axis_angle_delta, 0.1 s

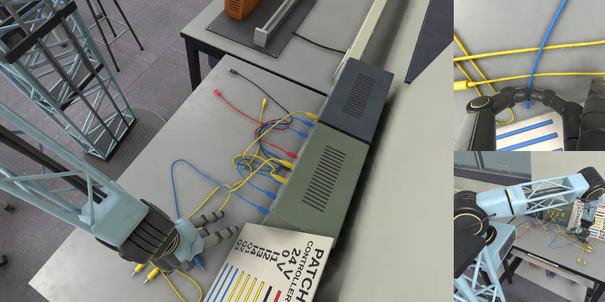R 722 -445 7, 22 3 -98, 49 86 14, 0, tips 0 -12 159, 30 120 161, 0 9 161, -30 124 157. Camera 811 -469 712, -15 44 -89, 93 37 3

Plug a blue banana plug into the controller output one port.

position: 0.0 0.0 0.0; gripper: 0.0; thumb: 0.0 0.4 -0.2; index: 0.0 0.4 -0.4; middle: 0.0 -0.7 -0.2; ring: 0.0 0.0 0.0
